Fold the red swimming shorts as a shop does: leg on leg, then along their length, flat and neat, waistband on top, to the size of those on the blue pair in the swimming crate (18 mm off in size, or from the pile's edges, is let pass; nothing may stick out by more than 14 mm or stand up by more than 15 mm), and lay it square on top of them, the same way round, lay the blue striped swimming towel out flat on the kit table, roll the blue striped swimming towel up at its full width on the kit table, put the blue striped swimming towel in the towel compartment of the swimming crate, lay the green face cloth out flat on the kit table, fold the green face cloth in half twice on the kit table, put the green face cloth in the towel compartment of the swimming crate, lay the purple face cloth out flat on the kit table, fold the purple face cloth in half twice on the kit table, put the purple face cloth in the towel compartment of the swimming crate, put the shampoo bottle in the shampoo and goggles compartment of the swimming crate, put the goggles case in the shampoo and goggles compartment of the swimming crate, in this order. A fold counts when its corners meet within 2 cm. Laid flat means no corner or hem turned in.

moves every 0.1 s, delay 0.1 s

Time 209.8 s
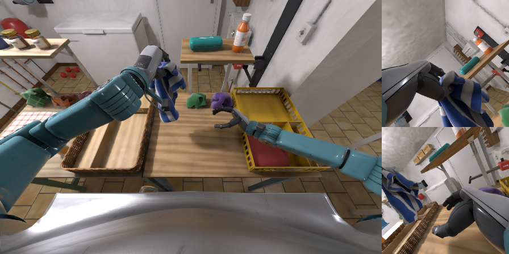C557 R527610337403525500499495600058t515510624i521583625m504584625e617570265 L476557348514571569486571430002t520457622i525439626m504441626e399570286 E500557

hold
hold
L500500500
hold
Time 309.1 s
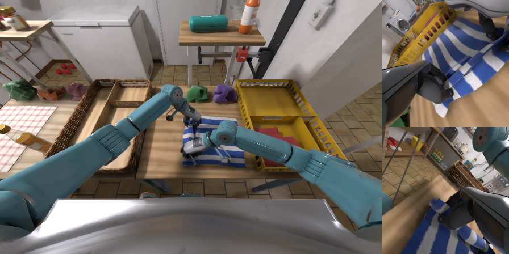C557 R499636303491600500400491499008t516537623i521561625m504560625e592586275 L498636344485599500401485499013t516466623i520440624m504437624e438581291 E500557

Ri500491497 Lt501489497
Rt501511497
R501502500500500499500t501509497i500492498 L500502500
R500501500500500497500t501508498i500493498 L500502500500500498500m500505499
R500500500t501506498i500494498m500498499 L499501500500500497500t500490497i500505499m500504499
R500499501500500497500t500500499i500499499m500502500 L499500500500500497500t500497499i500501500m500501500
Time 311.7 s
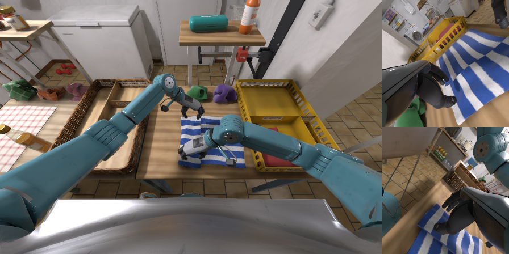C557 R502624297498600500400498499045t515517625i521577626m504577625e594583278 L501625350501600501400501499043t515482624i521424625m504424625e437578293 E500557

R507517500t500502500i500498500m500498500 L514516506500500503500t500498500i500501500m500502500
R505514500500500499500 L510513504t500497500i500503500m500502500
R503511500 L506511503500500502500t500501500i501500500e510492505
R501510500 L502510501i500499500e504494504
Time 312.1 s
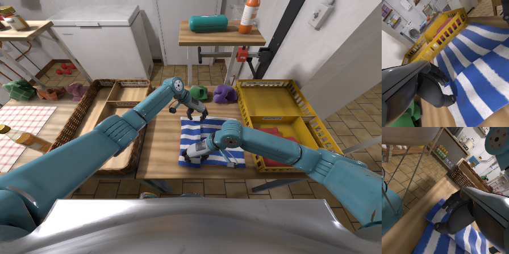C557 R504631297500600500400500499041t515519625i521575626m504575625e595584275 L506631352497600500400497499038t515479624i521427625m504426625e445575295 E500557

R500509500 L501508500i500499500e502496502
R499507500 L501507499e501499501
R500506500 L500506500e500499501
R500505500 L500504501e500499502
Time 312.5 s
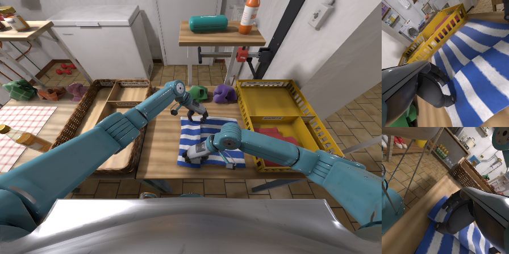C557 R504634297500600500400500499041t515519625i521574626m504575625e595585274 L506635352497600500400497499039t515480624i521426625m504426625e447573296 E500557

R500503500t500502500i500498500m500498500 L499503501t500498500i500502500m500502500e500498502
Rt500506499i500496499 L499502500t500495500i500503500
R499501500t501512497i500492498m500496499 L498501500500500501500t501489499i500507499m500503500
R498502500t501516497i500489498m501494499 L498501500t501484497i500510498m500505499
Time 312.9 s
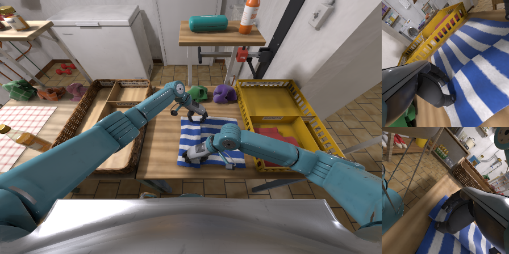C557 R504635297500600500400500499035t515522624i521572625m504573625e595585274 L506635352497600500400497499035t515478624i521428625m504427625e447572296 E500557

R498501500t501513497 L498501500t501486497i500510498m500506499
R498501500t500509498i500493499m500496499 L498501500t501490498i500508499m500506499
R498500500t500506499i500494499m500496500 L498500500t500493498i500505499m500505499
R498500500m500496500 L497500500500500501500i499504499m500504499
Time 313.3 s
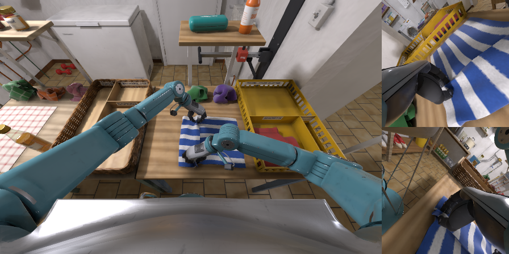C557 R503635297500600500400500499012t516537621i521562623m504567624e594585274 L505636352496600500400496499012t516464622i521439624m504434624e446572296 E500557

R498500500t500504499i500496499m500496500 Lt500495499i499504499m500504500
R498501500t500504499i499496499m500496499 L498500500
R498501500i499496500m500497500 L498500500500500501500t500496499i500504499m500503500
R497500500t500504499i500496500 L497500500t500495499i500505499
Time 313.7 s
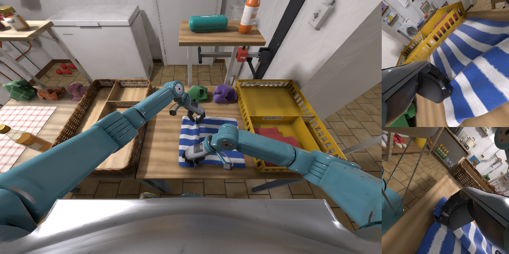C557 R502635297500600500400500499006t516539621i521558623m504562623e593586274 L504636352495600500400495499006t516460621i520441623m504438624e445573296 E500557

Rt501505499i500496499m500498500 L498500500m500503499
R498501500t501506499i500495499m500497500 L498501500500500501500i500505499
R498501500 L498500500t500494499i500506499m500503500
R497500500t500507498i500495499m500497500 L498500500500500501500
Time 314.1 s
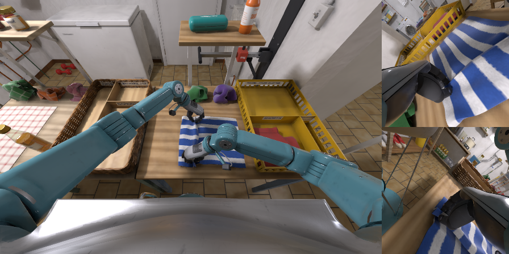C557 R501635297500600500400500499004t516539622i521557624m504560624e593586275 L503636352493600500400493499004t516460621i521441624m504440624e445573296 E500557

Rt500508497i500494498m500497499 L498500500500500501500t501493498i500507498m500503499
Lt501492498i500508498m500504499
R499501500i500493498 Lt500492497
Lm500504499
Lt500492497
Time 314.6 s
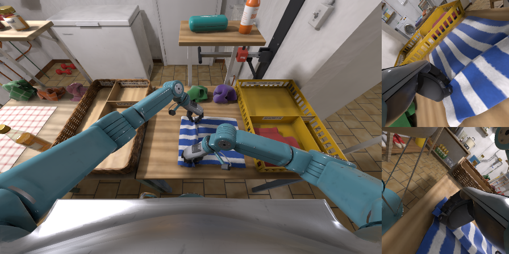C557 R501635297500600500400500499003t516539622i521557624m504558624e592586275 L502635352492600500400492499003t516460622i521442625m504441624e444573296 E500557

Rt500509498m500497500
Lt500491497i499508497
Rt500510497 Lm500504499
Rt500510497i499492498m500496499 Lt500490497
R500500500i499492497 Li500509497
R499498500500500501500t501511496 L499498501
R499494500500500503500i499491497m500496498 L497494501500500499500m501504498
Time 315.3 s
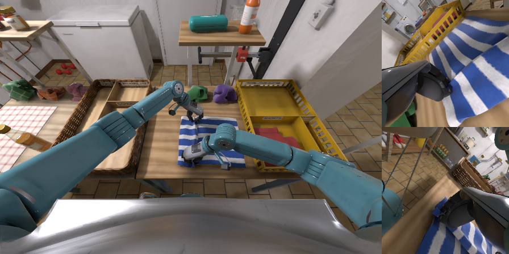C557 R500635297500600500400500499002t516539623i521556625m504557625e592586275 L502635352492600500400492499002t516460623i521442625m504442625e444573296 E500557

R497491500500500504500 L496490501500500498500t500490496
R495489500500500503500 L495488500500500498500t500489496i499510497
R493488499 L492488500500500498500
R490488499500500499500t501512496 L490489501m500504499
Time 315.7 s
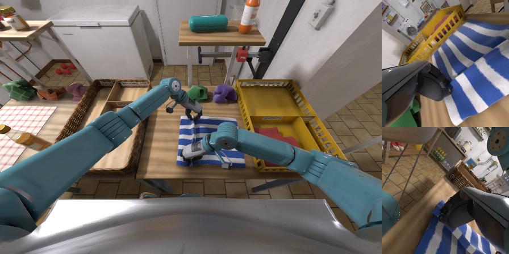C557 R499631296495600500400495499002t516539623i520556625m504557624e592586275 L501631352495600500400495499002t516460623i521443625m505443624e441573297 E500557

R487489499 L486489501500500498500
R484489499500500498500 L483489501
R483489499500500498500 L481490501500500498500t501488496m500504498
R482490500500500498500 L480491501
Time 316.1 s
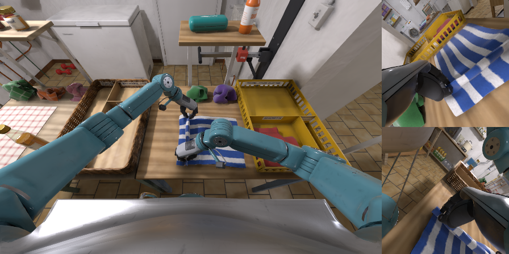C557 R493626296498600500400498499002t516540623i520556625m504557624e588586278 L494626353497600501400497499002t516460623i520443625m504443625e435573296 E500557

R482493500 L479493500500500498500i500510496
R481496499500500499500 L480495500
R482498499500500499500 L481498500m500505498
R482499500 L482500500
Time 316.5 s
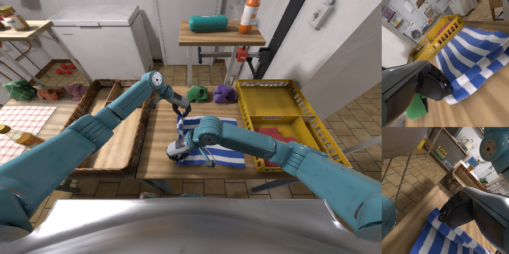C557 R484624296500600500400500499002t516540623i520556625m504557624e577587282 L485624353499600501400499499001t516460623i521443625m504443625e426574294 E500557

R483500500 L481501500
R482501500 L481501500
R482503500 L481502500
R481504500 L481504500
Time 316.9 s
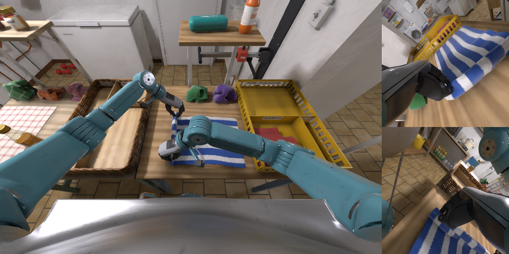C557 R478624296500600500400500499002t516540623i520556625m504557624e572587283 L478624352499600501400499499001t516460623i521443625m504444625e422574293 E500557

R481505499 L480505500
R482505499 L482506500
R488503500 L488504500
hold
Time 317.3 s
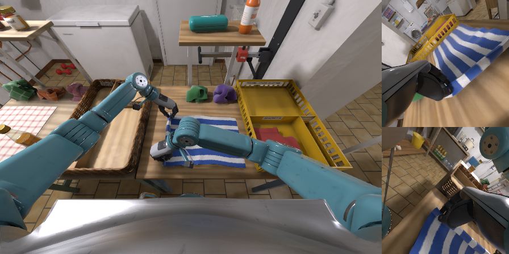C557 R470626295500600500400500499002t516540623i520556625m504557624e564588284 L470626352499600501400499499001t516460623i521443625m504444625e418575291 E500557

R500500500
hold
hold
hold
hold
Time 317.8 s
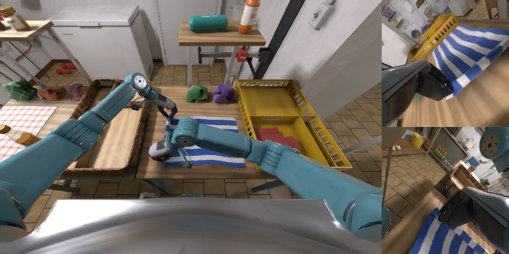C557 R470626296500600500400500499002t516540623i520556625m504557624e563588284 L470626352499600501400499499001t516460623i521443625m504444625e417575291 E500557

L501499500
hold
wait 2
R493501500 L493501500
R487501500 L486501500
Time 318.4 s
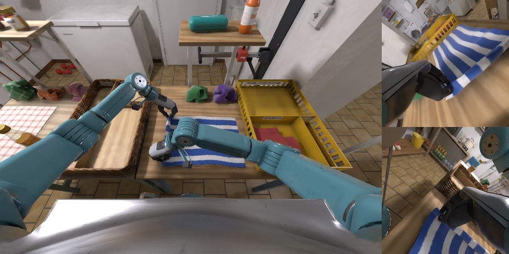C557 R470626296500600500400500499002t516540623i520556625m504557624e562588284 L470626352499600501400499499001t516460623i521443625m504444625e417575291 E500557

R485501500 L483502500
R487502500 L485502500
R491503500 L489503500
R495503500 L493504500
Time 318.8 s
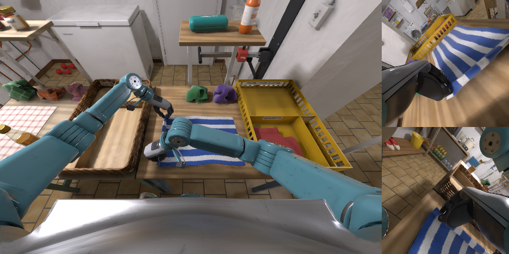C557 R464627296500600500400500499002t516540623i520556625m504557624e558588284 L464627352499600501400499499001t516460623i521443625m504444625e414575290 E500557

R498504500500500503500 L498505500499500503500
R500506500500500506500 L501506500500500507500
R502508500500500508500 L502507501500501510500e504494506
R502508500500500508500e513505494 L502508500500500510500
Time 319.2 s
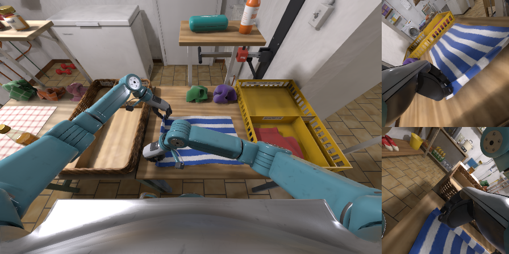C557 R463629295496600500400496499002t516540623i520556625m504557624e558589283 L462629352495600500400495499001t516460623i521443625m504444625e415575290 E500557

R501508499500500508500m501496499 L502507501500500510500
R502507500500500509500 L503506500500500510500
R504505500500500510500 L504505500500500512500
R505504500500500511500i500490496 L505505500500500514500
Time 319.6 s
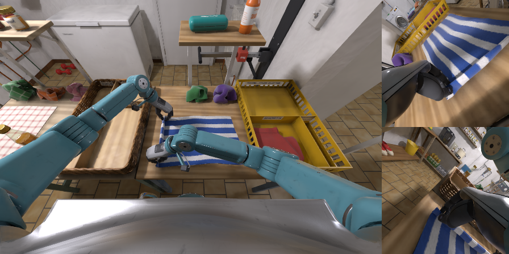C557 R463632295484599500401484499002t516540623i520556625m504557625e564591280 L463632352480598500402480499001t516460623i521444625m504444625e417573293 E500557

R507504500500500512500m500495498 L508504500500500515500
R509504500500500512500 L510504500500500515500
R511503500500500512500 L512504500500500515500
R511503499500500512500t501512496 L512503500500500515500
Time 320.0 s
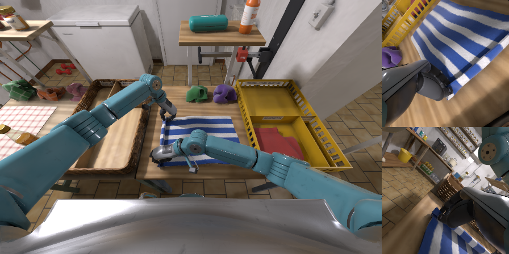C557 R465633296467595500405467499002t516540623i521556625m504557625e571593276 L465634352460592500408460499001t516461624i521444625m504445624e425571296 E500557

R510502500500500512500 L511502500500500516500t501487495
R509502500500500511500 L509501500501500513500
R507502500t500507497i499493497m500497498 L506500500500500501500t500491497i499506498m500501499
R505501500500500502500t499499500i500499499m500500499 L502499500500500489500t499499499i500500499m500498500
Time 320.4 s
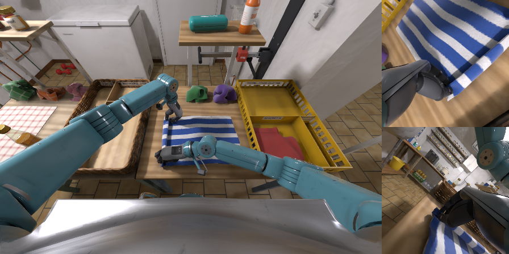C557 R469634295451587500413451499001t516541623i521557625m504557625e579594272 L469634352441581500419441499001t516461624i521444625m504445624e436568299 E500557

R503500500500500499500t499491501i500505500m500505500 L500498501500500487500t499508501i500494501m500493501
R503499500499500496500t499493501i500503500m500503500 L502499500500500490500t499505501i500496501m500496501
R503499500500499493500t500489501i500508500m500507500 L505499500500500492500t499510501i500492501m500493501
R503499500500500492500t500496500i500503500m500502500 L503500500500500493500t500503500i500498500m500498500
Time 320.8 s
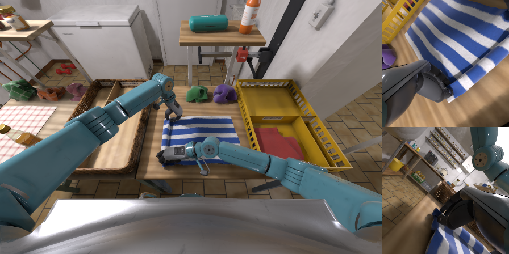C557 R471634295452588499412452499011t515534624i521560625m504561625e581593272 L470634352453589500411453499011t515466624i521440625m504440625e432570298 E500557

R503499500500500492500t500496500i500504500m500504500 L502500500500500493500t500505500i500496500m500496500
R503499500500500492500t500497500i500502500 L503500500500500493500t500501500i500499500m500499500
R503500500500500490500i500502500 L504500500500500492500t500503500i500497500m500497500
R504501500500500487500 L504501500500500490500
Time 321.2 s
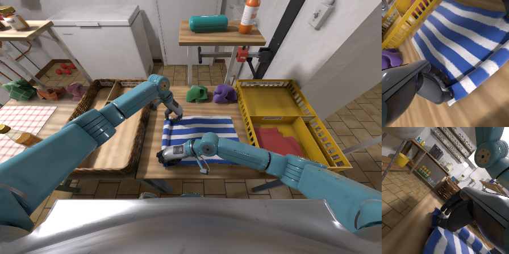C557 R473634295463593500407463499021t515529624i521565625m504565625e580592274 L472634352463593500407463499020t515471625i521436626m504436625e429571297 E500557

R504501500500500485500 L504501500500500489500
R503501500500500486500 L503501500500500490500
R502501501500500492500 L502501500500500494500
hold
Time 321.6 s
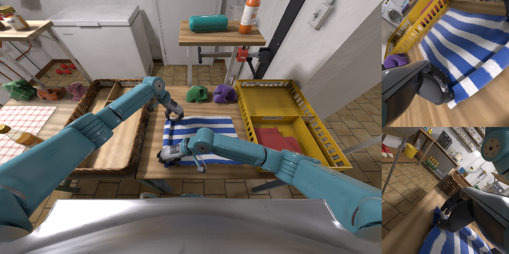C557 R475634295482598500402482499024t515527624i521566625m504566625e576591278 L474634353477597500403477499024t515473625i521434626m504434625e427573295 E500557

L500500500500500499500
hold
hold
R500497502500500502500t500497500i500504500m500504500 L499497497500500502500t500502500i500498500m500498500
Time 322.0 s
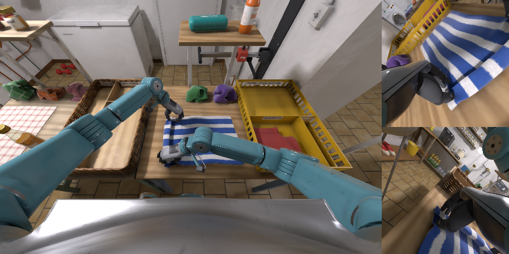C557 R475634296484599500401484499024t515527624i521566625m504566625e575590278 L474634353479598500402479499024t515473624i521434626m504434625e426574295 E500557

R499493505500500504500i500505500m500505500 L498494494500500504500
R499491507500500505500t500494500i500507500m500507500 L498492493500500504500t500507500i500493500m500493500
R498492506500500504500t500497500i500503500m500502500 L497492494t501502500i500498500m500498500
R496496506500500500500t500494500i500504500m500504500 L494495494500500498500t501506500i500494500m500494500
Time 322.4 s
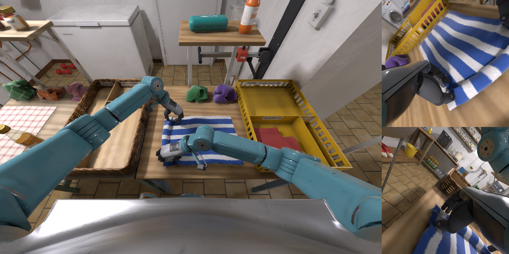C557 R475632297479598500402479499032t515524624i521571625m504571625e576590279 L474632351475597500403475499030t515476624i521431626m504431625e424574294 E500557

R494499506500500495500t500497500i500502500m500502500 L490499493500500494500t500502500i500499500m500498500
R492501506500500493500 L488501493500500492500t500506500i500494500m500494500
R492501506500500493500t500501500i500499500m500499500 L489502494500500492500t500502500i500499500m500499500
R494504503500500492500 L493503497500500492500t500502500i500498500m500498500
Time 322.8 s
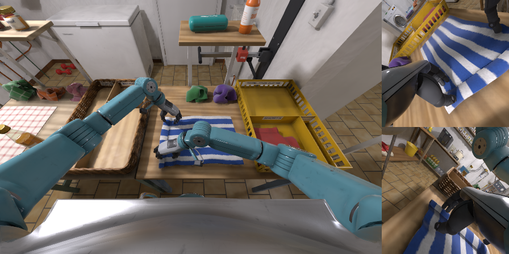C557 R473631300484599500401484499040t515520624i521574625m504574625e572589282 L470631348482598500402482499039t515480625i521426626m504426625e418576291 E500557

R497506501500500492500i500498500m500498500 L495506499500500492500t500499500i500501500m500501500
R498508500500500491500t501504500m500499500 L496508500500500492500
R497508500500500491500t500501500m500498500 L497509500499500492500t500496500i500504500m500503500
R497507500500500490500t500501500m500499500 L497508500499500491500i500503500m500501500
